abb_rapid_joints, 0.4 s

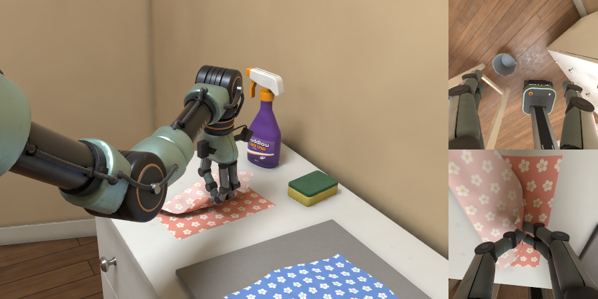R joints 42 13 60 10 -102 116, 620 -353 896, 1 0 -100, -55 -84 -1, 0, tips 0 -7 144, 12 6 146, -12 5 146. L joints 51 0 49 0 -100 90, 656 238 910, 0 0 -100, 0 -100 0, 126, tips 0 75 145, 12 -74 147, -12 -74 147. Torso joints 753. Camera -279 -621 1477, 86 24 -45, 28 -96 2
T_ROB_R: MoveAbsJ [42.2,13.2,60.2,10.1,-102.2,116.4], vmax, fine, tool0;
T_ROB_R: g_MoveTo 0.0;
T_ROB_R: Set_thumb [0.0,-6.8,143.8];
T_ROB_R: Set_index [11.5,5.8,145.7];
T_ROB_R: Set_middle [-11.5,5.4,145.6];
T_ROB_L: MoveAbsJ [50.6,0.0,49.3,0.0,-99.9,90.0], vmax, fine, tool0;
T_ROB_L: g_MoveTo 126.1;
T_ROB_L: Set_thumb [0.0,75.1,145.4];
T_ROB_L: Set_index [11.5,-74.1,146.5];
T_ROB_L: Set_middle [-11.5,-74.1,146.5];
Set_torso [752.6];

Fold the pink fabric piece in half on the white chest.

T_ROB_R: MoveAbsJ [36.7,12.9,69.2,11.4,-106.6,136.6], vmax, fine, tool0;
T_ROB_R: Set_thumb [0.0,-5.7,142.7];
T_ROB_R: Set_index [11.5,4.9,145.1];
T_ROB_R: Set_middle [-11.5,3.8,145.2];
